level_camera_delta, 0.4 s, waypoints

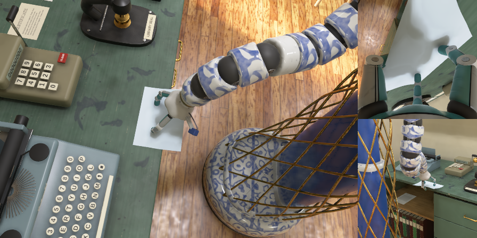R 62 879 410, -36 93 3, -93 -36 4, 81, tips 0 -38 146, 47 29 146, -44 27 147. Camera 1664, 11 90 42, 99 -12 0

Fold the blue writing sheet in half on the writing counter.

R498513501500500531492t500500500i496492502m496505500
